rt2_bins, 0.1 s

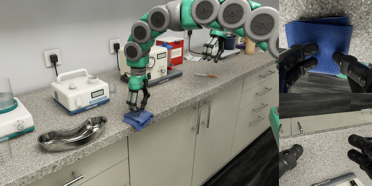R 447 -200 192, 18 29 -94, 48 81 34, 62, tips 0 -40 146, 12 39 147, -12 39 147. L 698 99 47, -1 0 -100, -38 -92 0, 19, tips 0 18 145, 12 -17 146, -12 -18 146. Camera 426 856 473, 31 -86 -41, -94 -33 -2

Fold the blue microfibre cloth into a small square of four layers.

0 128 128 128 128 128 128 130 128 128 128 128 128 128 128 128 128 128 127 123 128 127 126 232 128 131 130 128 126 129 128 127 129
